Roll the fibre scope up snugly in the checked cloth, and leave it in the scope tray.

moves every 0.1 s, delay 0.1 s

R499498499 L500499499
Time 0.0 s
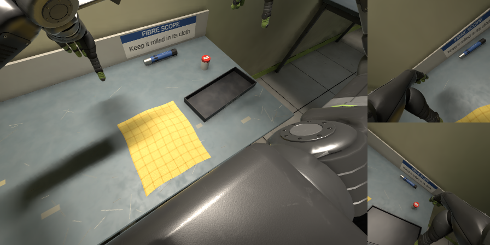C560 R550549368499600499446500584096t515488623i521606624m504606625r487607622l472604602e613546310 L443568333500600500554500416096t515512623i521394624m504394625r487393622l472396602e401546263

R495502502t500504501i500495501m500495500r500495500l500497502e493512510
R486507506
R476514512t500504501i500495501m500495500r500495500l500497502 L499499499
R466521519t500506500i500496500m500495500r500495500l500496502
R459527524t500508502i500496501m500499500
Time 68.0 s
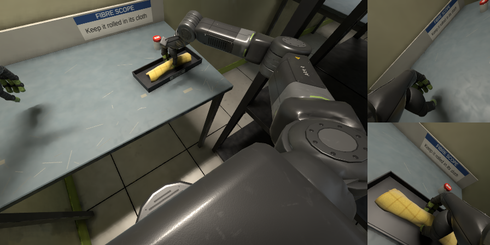C560 R490615396499600499435500576029t515519625i525563626m506563626r490542556l478541551e574562337 L371595327500600500527500404026t515474624i521433625m504433625r488433622l473431609e378560226

hold
R501502498500500499500
Rt501517497
hold
hold
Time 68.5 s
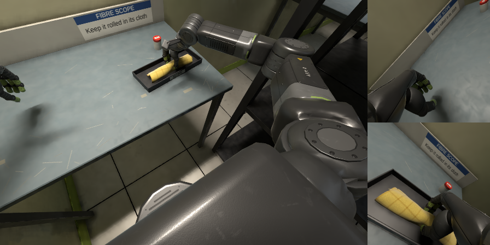C560 R491616395499600500435500576029t515519625i525563626m506563626r490542556l478541551e575562337 L371595327500600500527500404026t515474624i521433625m504433625r488433622l473431609e378560226

R501502499t501514498i499495499m500494498
R501501499t501504499i499506500m500506499r500499502l500500503
Rt500492500i499518500m500518500r500498507l501498507
R500497499t500487499i499521499m500521499r500498508
R500486499t500487500m500516499r500499506l500499502
R500474498m500507499r500500502l500500502
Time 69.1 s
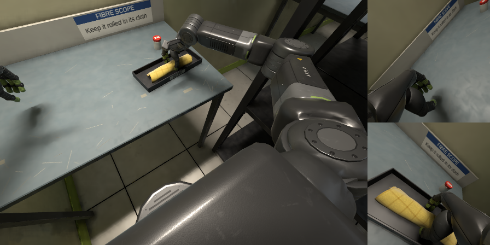C560 R491616395500600499435501576057t515511624i523583626m506582626r490540564l479539557e575563336 L371595327500600500527500404026t515474624i521433625m504433625r488433622l473431609e378560226

R500465498t500498500r500500502
R501463497e501484502
R504461493l500500501
R509462486
R514464475
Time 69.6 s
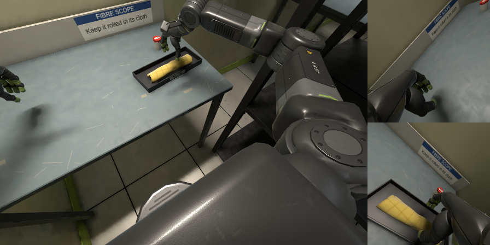C560 R492599394500600500435500576065t515507624i523586625m506586625r490540566l478539559e577557337 L371595327500600500527500404026t515474624i521433625m504433625r488433622l473431609e378560226

R519466469
R519471469
R516479476
R508488486
hold
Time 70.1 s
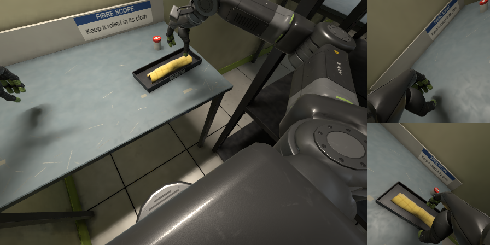C560 R500586381500600500435500576065t515507624i523586625m506586625r490540566l478539559e587552333 L371595327500600500527500404026t515474624i521433625m504433625r488433622l473431609e378560227

hold
R500499499
hold
hold
hold
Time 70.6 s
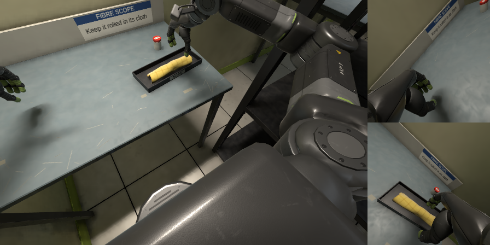C560 R500585381500600499435500576065t515507624i523586625m506586625r490540566l478539559e588551332 L371595327500600500527500404026t515474624i521433625m504433625r488433622l473431609e378560226

hold
hold
hold
hold
hold
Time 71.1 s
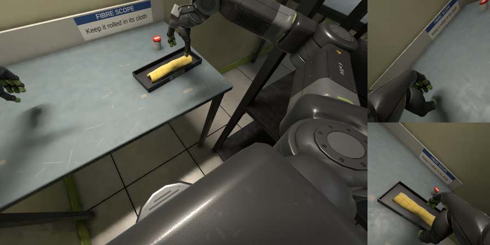C560 R500585381500600499435500576065t515507624i523586625m506586625r490540566l478539559e588551332 L371595327500600500527500404026t515474624i521433625m504433625r488433622l473431609e378560226

hold
